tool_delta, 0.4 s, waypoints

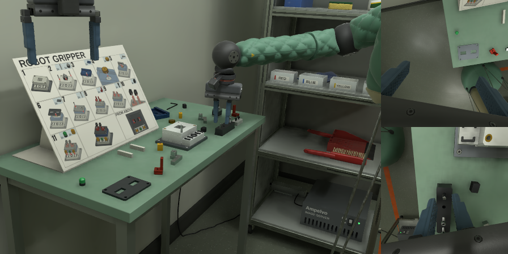R 116 373 1211, 0 100 0, -97 0 25, 26. L -236 116 748, 0 100 0, 79 0 61, 110. Base. Camera 1224, 1 32 95, 100 -4 0

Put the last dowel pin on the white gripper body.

R500501514500500500500 L500500500500500500500 B500500500
